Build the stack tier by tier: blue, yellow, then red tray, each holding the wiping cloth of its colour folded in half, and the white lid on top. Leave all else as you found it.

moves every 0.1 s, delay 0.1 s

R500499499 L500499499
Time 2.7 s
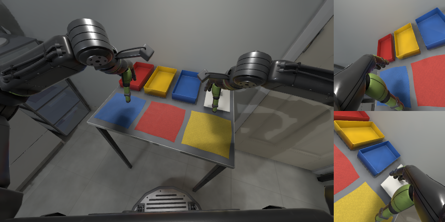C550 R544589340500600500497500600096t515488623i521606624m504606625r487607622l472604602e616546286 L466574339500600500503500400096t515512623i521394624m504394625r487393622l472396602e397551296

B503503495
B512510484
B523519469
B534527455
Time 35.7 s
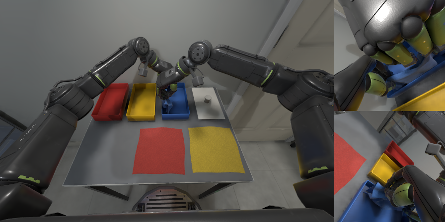C551 R499595347499599511400499498000t517547619i521558624m505538621r488547622l472550609e588553308 L499601376499598519400500497000t515463624i522451625m504452625r488453622l472451609e431564310

R507503499 L501500499
R506502499 L501499499
R504501499 L501499499
hold
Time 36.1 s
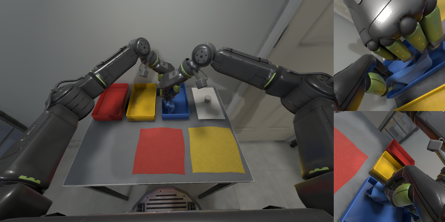C551 R502596347499599511400499498000t517547619i521558624m505538621r488547622l472550609e590554307 L499602376499598519400500497000t515463624i522451625m504452625r488453622l472451609e432565310

hold
hold
hold
R499497499 L500498499
R499495498 L500497499
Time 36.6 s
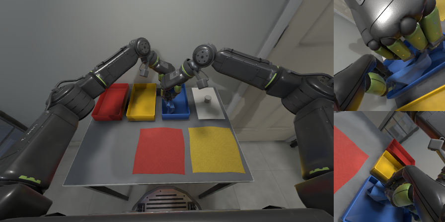C551 R503597347499599511400499497000t517547619i521558624m505538621r488547622l472550609e591555306 L500602376499598519400500497000t515463624i522451625m504452625r488453622l472451609e432564310

R498492498 L499495498
R497491498500499499500 L498494498
R495491498 L498494499
R495492498 L498495499
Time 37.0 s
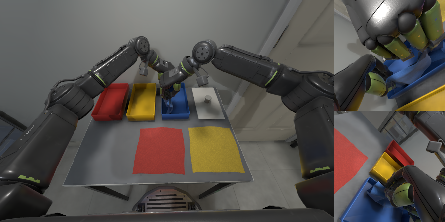C551 R502594347499599511400500497000t517547619i521558624m505538621r488547622l472550609e590553307 L499600376499598519400500497000t515463624i522451625m504452625r488453622l472451609e432564310

R495492499 L498496499
R495493499 L497497499
R492495498 L495499499
R490497499 L493500499
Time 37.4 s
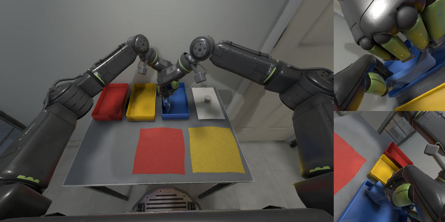C551 R500591347500599510400500497000t517547619i521558624m505538621r488547622l472550609e588552308 L498599376499598519400500497000t515463624i522451625m504452625r488453622l472451609e431563310

R489498499 L492501499
R490498499 L492501499
R493498498 L495502498
R497499499 L498503498
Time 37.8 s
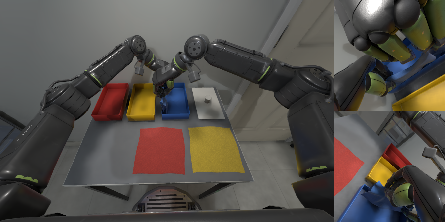C551 R496590347500599510400500497000t517547619i521558624m505538621r488547622l472550609e585551309 L495600376499598519400500497000t515463624i522451625m504452625r488453622l472451609e429564309

R502502499 L503504499
R507505499 L506504499
R509506499 L508504499
R509505499 L508504499
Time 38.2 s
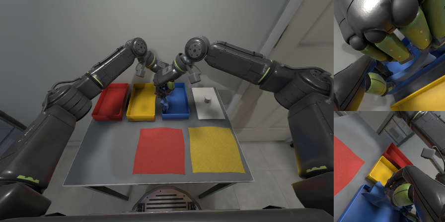C551 R497592347500599511400500497000t517547619i521558624m505538621r488547622l472550609e585552309 L497602376499598519400500497000t515463624i522451625m504452625r488453622l472451609e430565309

R507505500 L507504499
R507505500 L507503499
R507504500 L507502499
R506503499 L507501499
